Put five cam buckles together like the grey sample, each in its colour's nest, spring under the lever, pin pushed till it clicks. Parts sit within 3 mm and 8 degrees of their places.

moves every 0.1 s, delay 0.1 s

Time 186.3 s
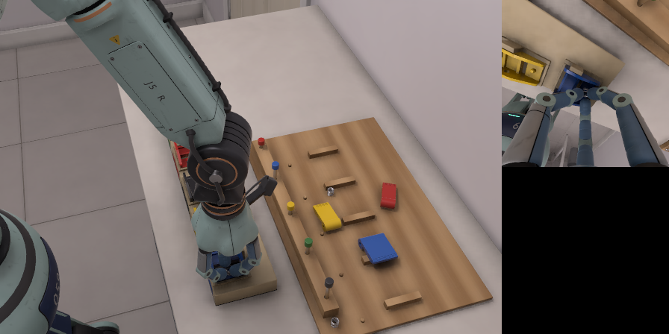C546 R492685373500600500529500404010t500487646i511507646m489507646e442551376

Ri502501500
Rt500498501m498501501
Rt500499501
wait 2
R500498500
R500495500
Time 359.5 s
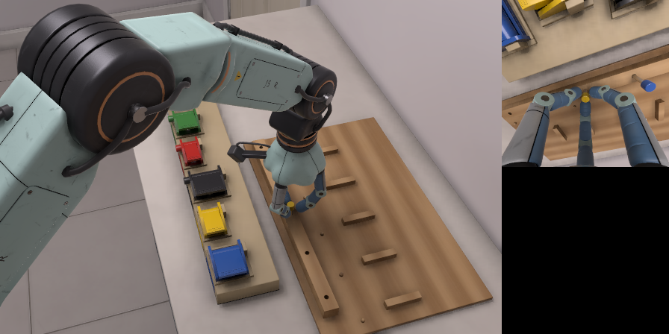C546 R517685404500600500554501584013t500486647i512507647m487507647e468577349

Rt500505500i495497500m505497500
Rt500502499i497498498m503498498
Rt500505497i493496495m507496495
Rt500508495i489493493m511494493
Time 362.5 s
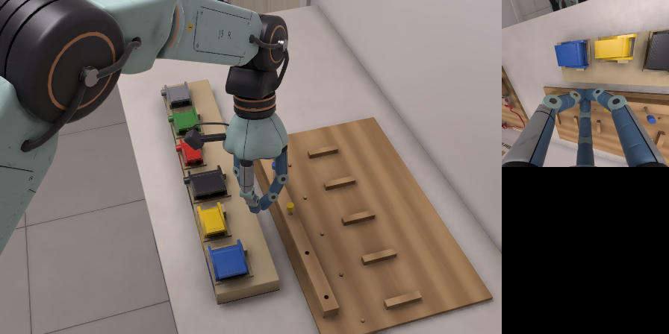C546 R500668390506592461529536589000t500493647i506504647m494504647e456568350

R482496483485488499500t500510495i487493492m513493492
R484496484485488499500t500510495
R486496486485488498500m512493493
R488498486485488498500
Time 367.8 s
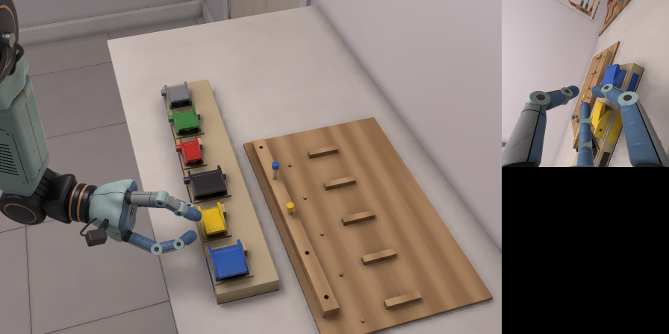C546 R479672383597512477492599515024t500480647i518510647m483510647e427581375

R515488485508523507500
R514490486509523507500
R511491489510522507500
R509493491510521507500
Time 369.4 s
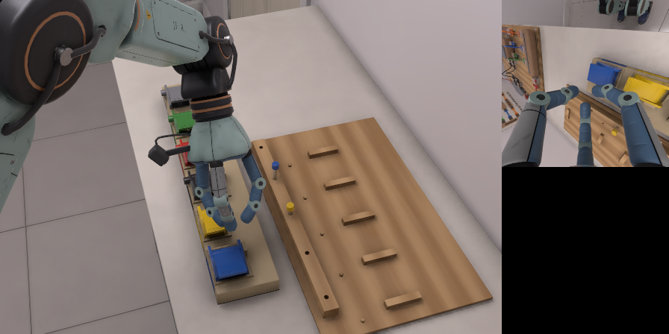C546 R496667384513584447518551584024t500480646i518510647m483510647e453568353

R521507521520515502500
R523508521520515501500
R526509521521515500500
R528511521521515500500
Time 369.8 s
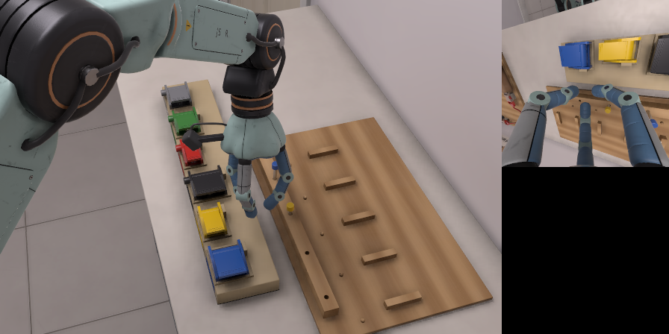C546 R505670395502596472537525589024t500480646i518510647m483510647e459570349

R528512520519513499500
R526512517517511499500
R518509512513508499500
R511506507508505499500
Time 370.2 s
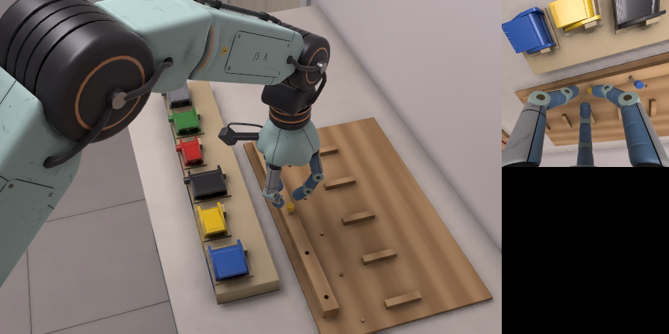C546 R516675403500600496552504585024t500480647i518510647m483510647e465573347

R505503503
hold
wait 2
R500501501
R500503501501500500500
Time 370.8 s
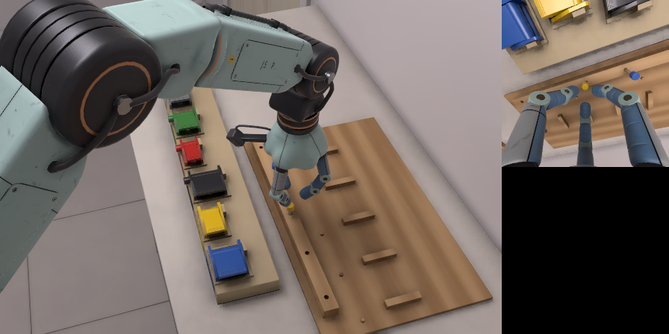C546 R517676404500600499554501584024t500480647i518510647m483510647e466573347

R499507500
R499509500
R499510500500501500500
R500511500
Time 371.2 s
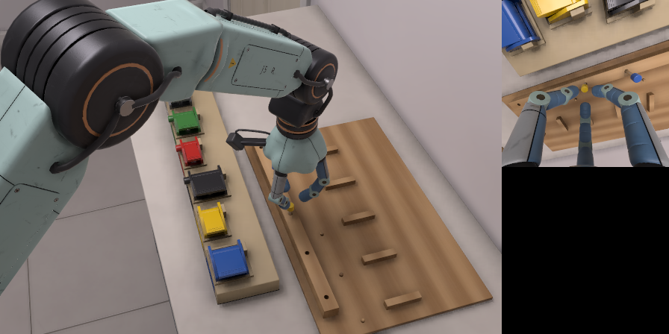C546 R517679404500600500554500584024t500480647i518510647m483510647e466574348

R500510500
R500509500
R500508500
R500506500
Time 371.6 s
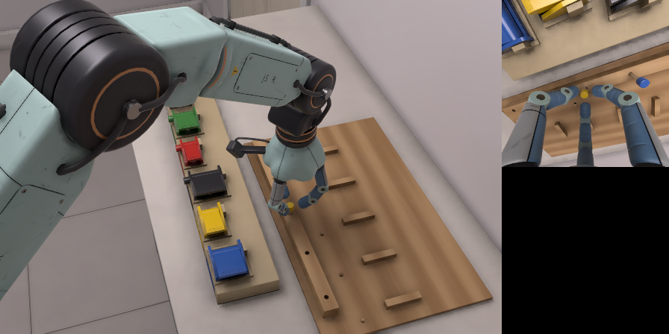C546 R517683404500600500555500584024t500480647i518510647m483510647e467576348

R500504500
R500502501
R500501501
hold
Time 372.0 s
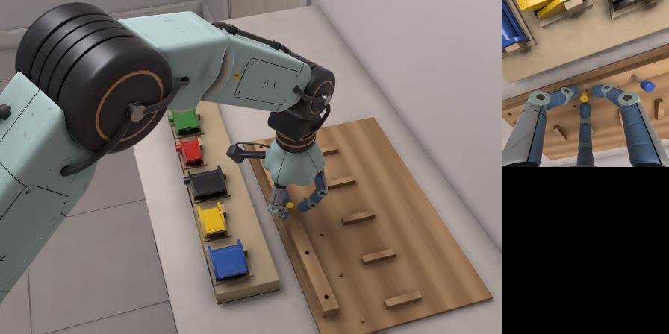C546 R517685404500600500555500584024t500480647i518510647m483510647e468577349

hold
R500501499t500505500i495497500m504498500
R500501498
Rt500505500i495497500m504498500
Rt500505500i495497499m504497500
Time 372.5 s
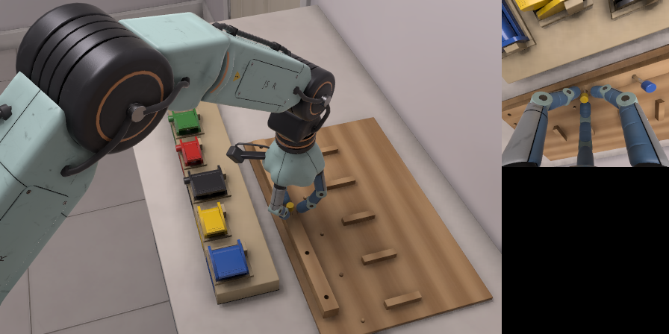C546 R517685404500600500555500584016t500484647i514508647m486508647e468576349

Rt500505500i495497500m504497500
Rt500505500i495497500m505497500
Rt500503498i496498497m504498497
Rt500508495i489494492m511494493
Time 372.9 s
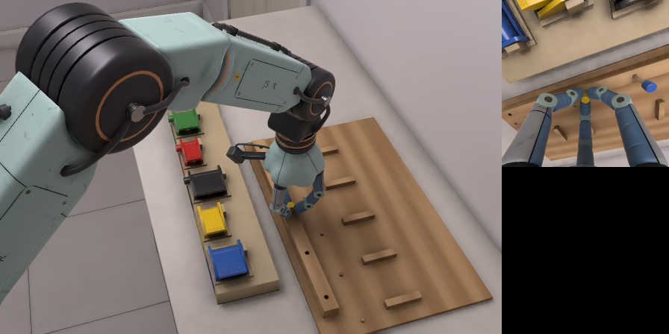C546 R517685404500600500555500584010t500488647i511506648m488507648e468576349

Rt500513492i483490488m517490488
Ri483490489m517490489
hold
Ri483491489
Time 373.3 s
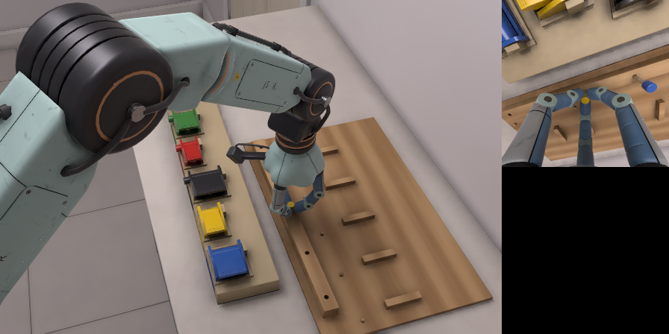C546 R517685404500600500555500584007t500489646i510505646m489506646e468576349

R500499500
R500498500
R500497499
R500496500
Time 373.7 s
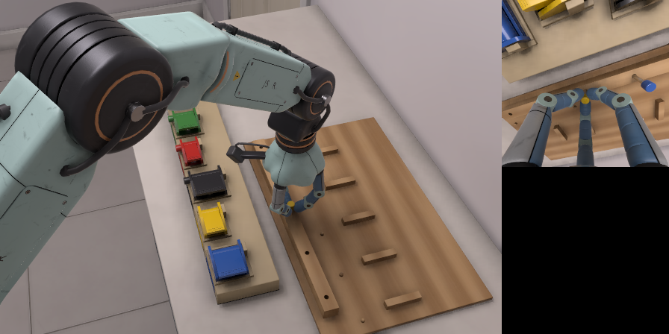C546 R517684404500600500555500584007t500489646i510505646m489506646e467576348

R500496500
R500495500
R500494500
R501494500
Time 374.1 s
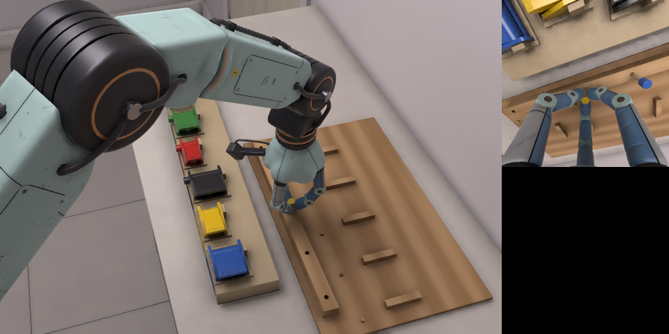C546 R517682404500600500555500584007t500489646i510505646m489506646e467575348

R501494500
R500494500
R500493501
R500494500
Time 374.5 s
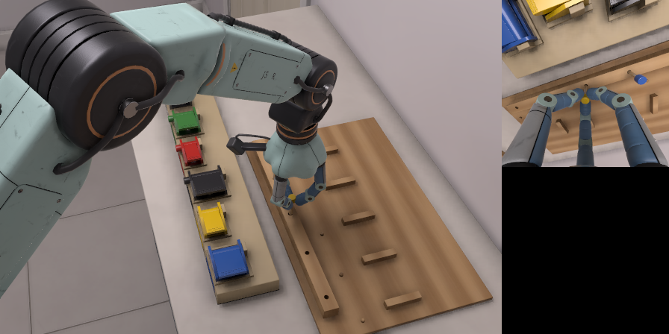C546 R517679404500600500555500584007t500489646i510505646m489506646e466574347

R500495500
R500497500
R500498501
hold
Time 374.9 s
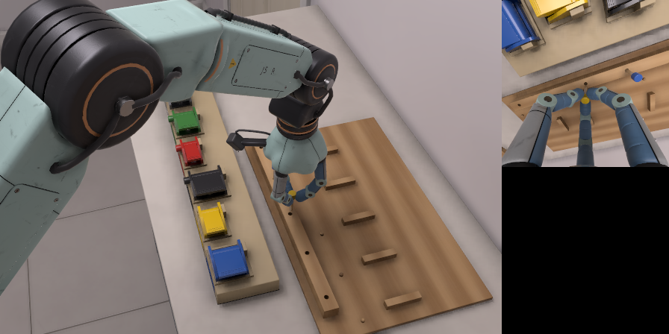C546 R517678404500600500555500584007t500489646i510505646m489506646e466573347

hold
hold
R499498499
R498496499499499500500i483492489
R495494497497497500500
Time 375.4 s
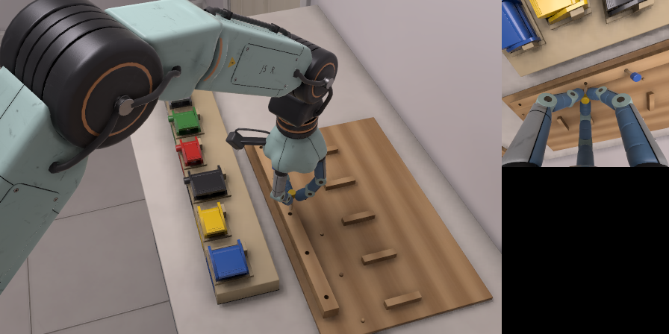C546 R517677404500600500554500584007t500489646i510505646m489506646e466573347

R490492493494496501500
R484490490490493501500
R479489487487491501500
R477489485485490501500
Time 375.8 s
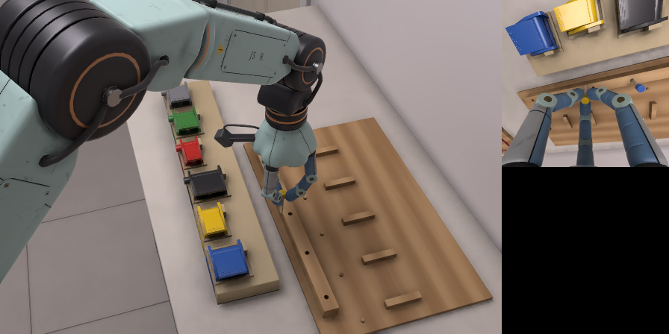C546 R510673399500599486546512588002t500491645i507504644m491505645e462570348

R477491484484489501500i487494493m514492491
R478492484484489500500
R479492484485489500500
R480493483485489499500
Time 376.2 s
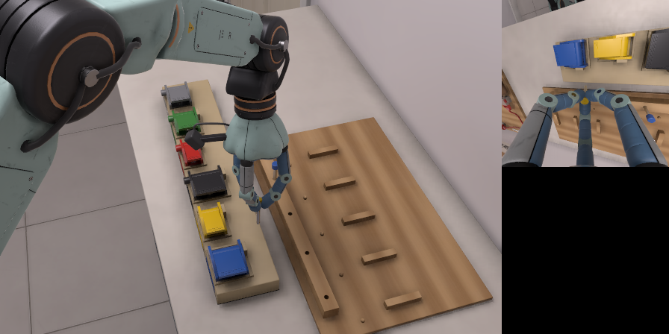C546 R501669391504593465531533589002t500491645i507504645m491504645e457568350

R482495483485488499500
R483496484485488499500
R485497486485488498500
R488497486485488497500
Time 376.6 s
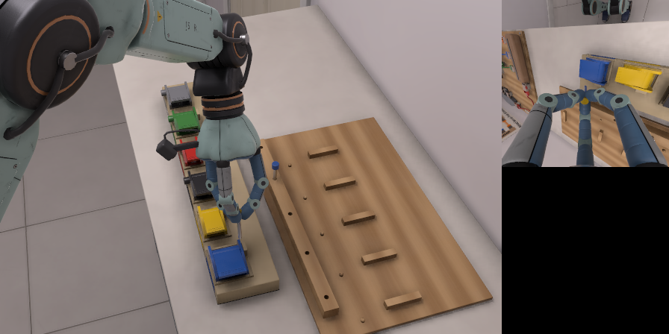C546 R494667384515583447516551585002t500491645i507504645m491504645e452567352

R489498486486488497500
R490500487486488497500
R491501488486487497500
R492502489486487497500
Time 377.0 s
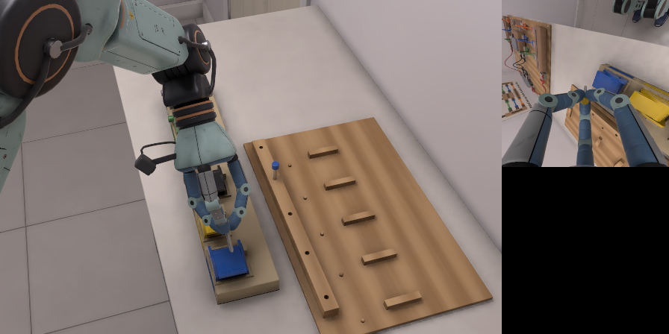C546 R490666377530570435503567574002t500491645i507504645m491504645e447567355

R493503491488487496500
R493504493488486495500
R493505494488486495500
R494506496489486495500
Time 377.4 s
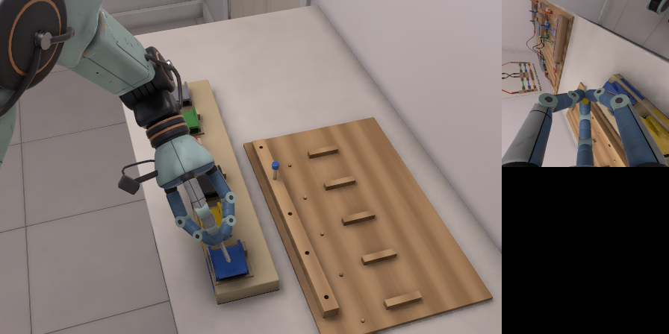C546 R488667374548555432495580560001t500491645i507504645m491504645e443569360

R494505498489486495500
R495505499489485495500i488493492
R495506501490485495500
R494506502491485494500
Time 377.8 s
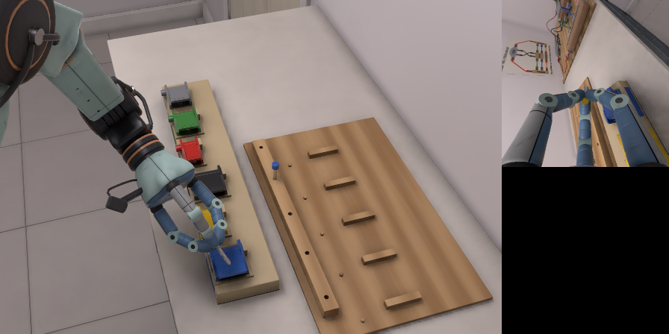C546 R486669374567540437489589545001t500491645i507504645m491504645e439572365

R494506503491485494500
R493506505491485495500
R492506507492484495500
R492506508493484494500
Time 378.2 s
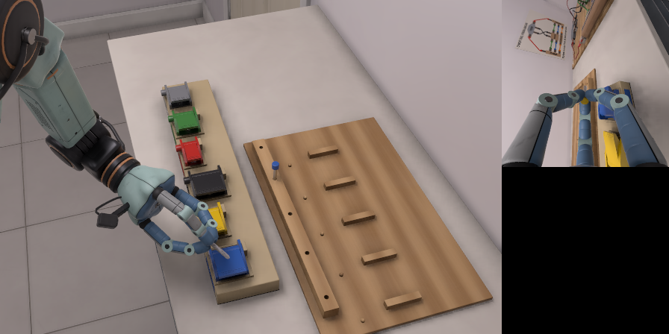C546 R483671376583526450488595530001t500491645i507504645m491504645e433576370

R492506509493483494500
R491506510493483495500
R489507511493483495500
R488507512494483495500
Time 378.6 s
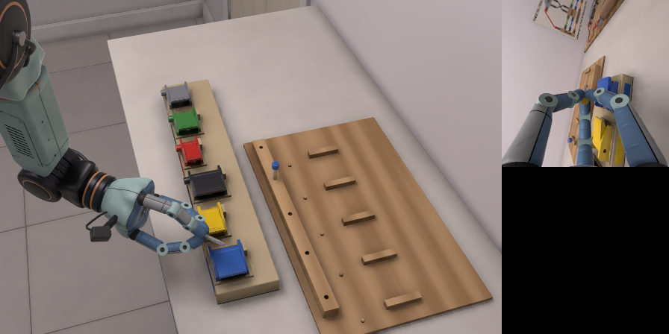C546 R480674381595514471491598517001t500491645i507504645m491504645e428582375

R487508512495483495500
R486509513495483495500
R484510514495482495500
R482511514496482496500
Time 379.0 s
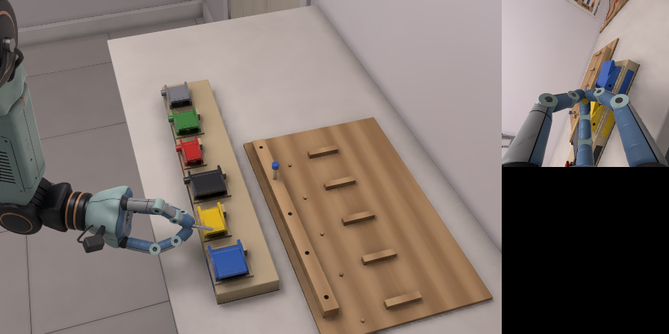C546 R474677387600505496495600507001t500491645i507504645m491504645e421588380

R481511514496482497500
R482510513497483497500
R484511511497485497500
R490511509498489498500
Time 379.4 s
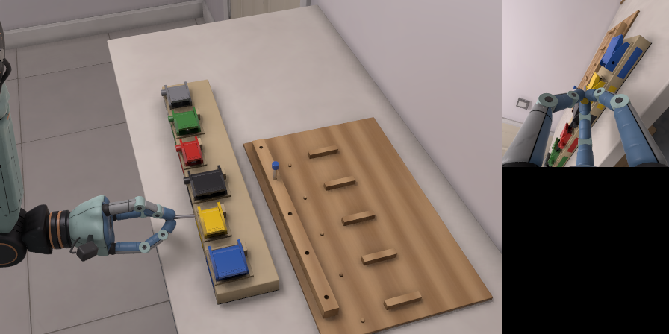C546 R466682394598501521499600501001t500491645i507504645m491504645e415595384

R496512506499493499500
R500511503
R502509501
R502507501
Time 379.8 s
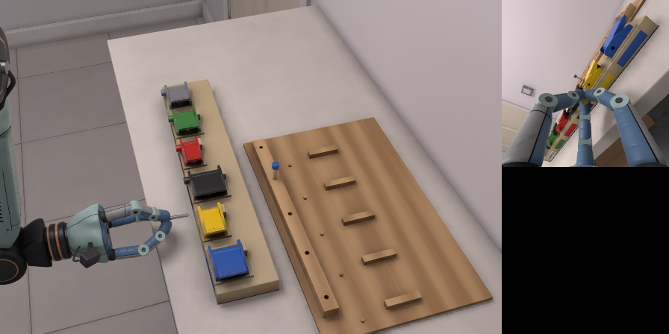C546 R465686396596500527500600501001t500491645i507504645m491504645e415600386

R502505500
R501502500
hold
R500500500
hold
Ri489493493m513493492
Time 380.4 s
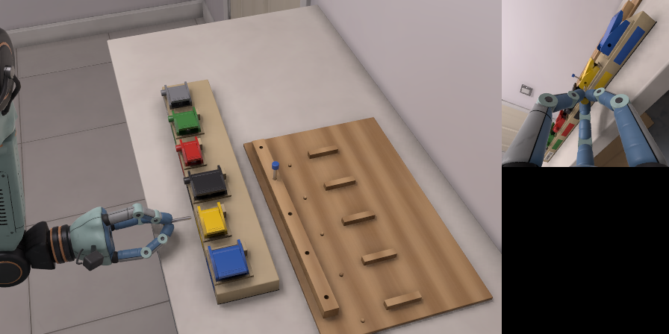C546 R465688396596500527500600501001t500491645i507504645m491504645e416602386

R501500500t499508496i490494494m512493493
R501500500500499499500t499507496i491494494m511494493
R502500500i492495495
R503500500t499507497m510494494
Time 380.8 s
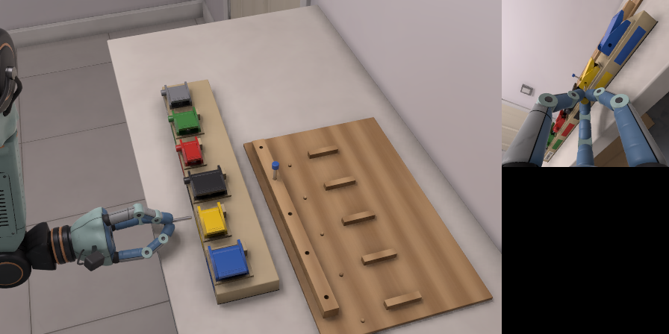C546 R466688396596499527500600501002t500491645i507503645m491504645e417602386

R504500500499499499500i492496495m510495494
R504501501499498499500t499507497
R504501501
R504501500500499500500m509495495
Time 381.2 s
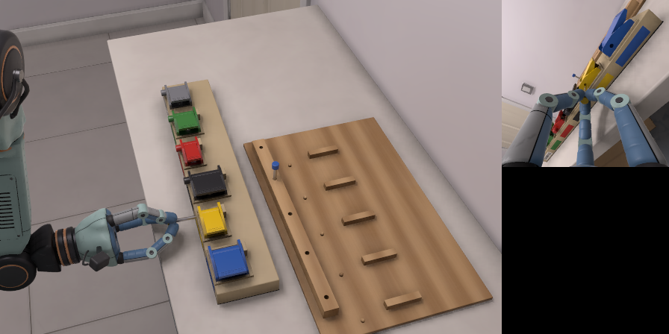C546 R467688396596499529501600500002t500491645i507503645m492505645e419603387

Rt499506496
R501500500t499506496i493496496
Rt499506497
hold
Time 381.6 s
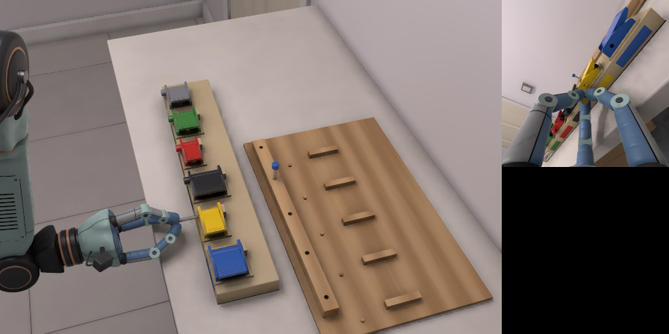C546 R468688396596499530501600500002t500491645i507503645m491505645e420603387

hold
hold
R501499500
hold
R501499501501500500500
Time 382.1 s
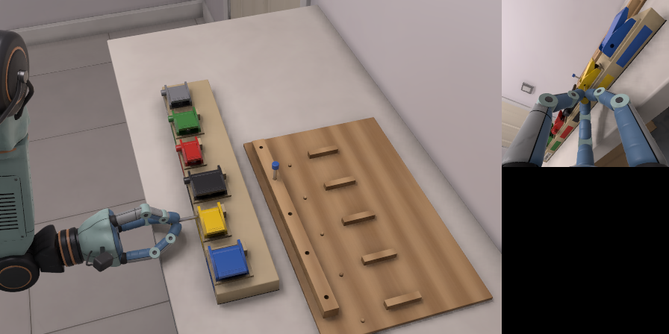C546 R468688396596499530501600500002t500491645i507503645m491505645e420603386

R502500501
R503500501
R503499501
R503499501
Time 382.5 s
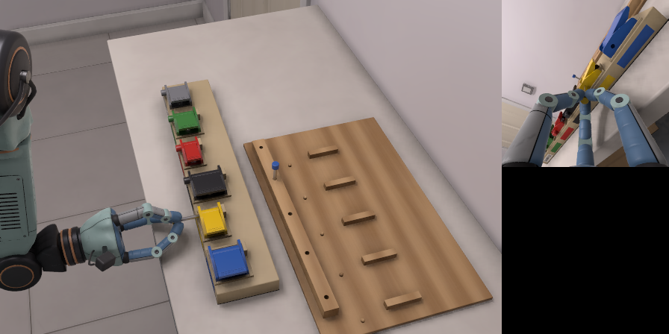C546 R469688397596499529501600501002t500491645i507503645m491505645e421603386

R504500501
R504500501
R504500501t499507496m508494495
R505500501
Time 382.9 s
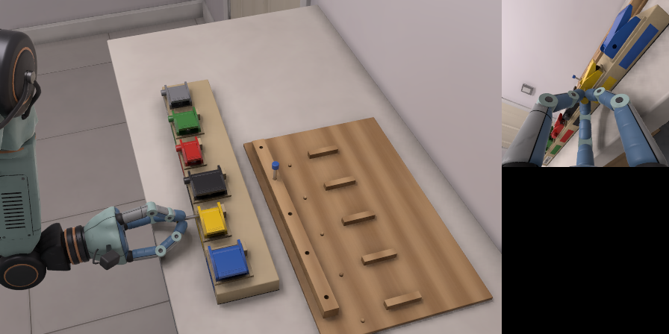C546 R471687397596499530501600501002t500491645i507503645m491505645e423602386

R505500501
R505500502
R505500502
R505500501
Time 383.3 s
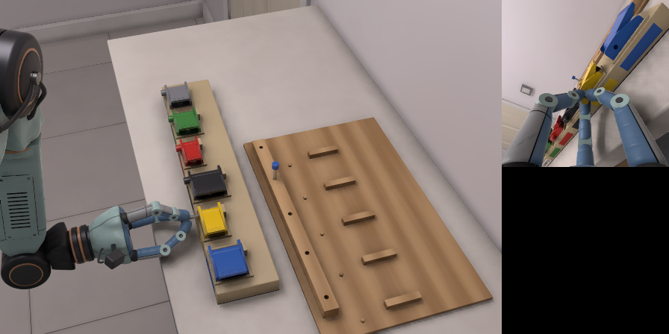C546 R473688398596499530501600501002t500491645i507504645m491504645e425603386

R505500501
hold
hold
hold
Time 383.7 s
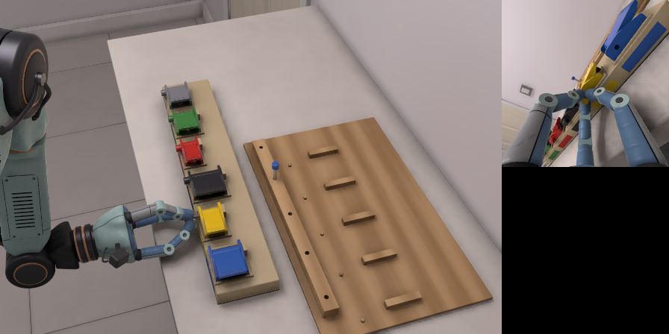C546 R474688398596499530501600501003t500491645i507504645m491505645e425603386

Rt500503498i496498498m504497497
Rt500499500i499500500m501500500
Rt500498500i502501500m498501500
Rt500496500i504502500m497502500
Rm497502500
Rm498501500
Rt500499500i502501500
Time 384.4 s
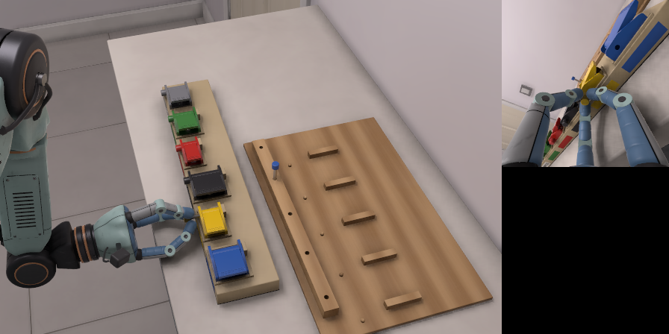C546 R474688398596499529501600501011t500486645i511506645m488507645e426602386

Rt500498501i503502501m499501501
Rt500497501i503502501m498501501
R499500500t500497501i503502501m498502501
R497500499t500498501
R495500499i501501501
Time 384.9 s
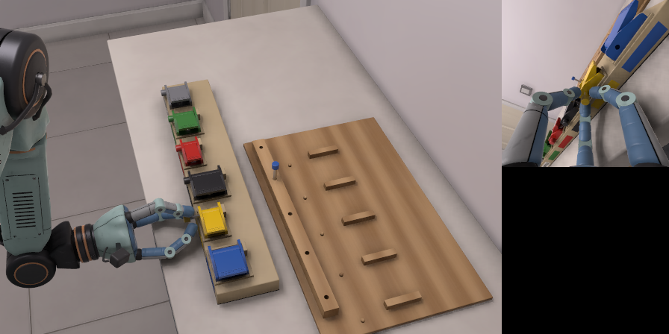C546 R474688398596499530501600501017t500483646i515508646m486508646e425603386

R493501499
R493501498
R493500498
R493500498
